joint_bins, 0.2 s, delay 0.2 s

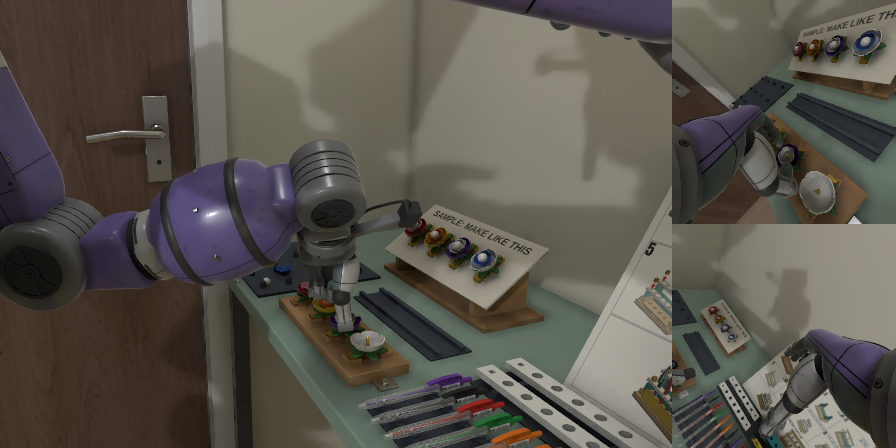R joints 88 44 -38 115 64 -102 35, 493 -163 372, 0 0 -100, 95 30 0, 96, tips 15 -12 123, 21 106 124, 4 106 125, -13 107 122. L joints 33 0 -33 100 -33 -109 87, 443 100 30, 7 -2 -100, -44 -90 -1, 17, tips 17 -23 107, 17 -67 108, 6 -43 71, -10 -40 63. Torso joints 481. Base. Camera 83 -458 339, 51 82 -27, 85 -53 1

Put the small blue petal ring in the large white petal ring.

128 128 128 128 128 128 128 255 128 128 128 128 128 128 128 128 128 128 128 128 129 128 128 129 128 127 127 57 128 128 128 128 128 128 128 128 129 128 128 128 128 128 128 128
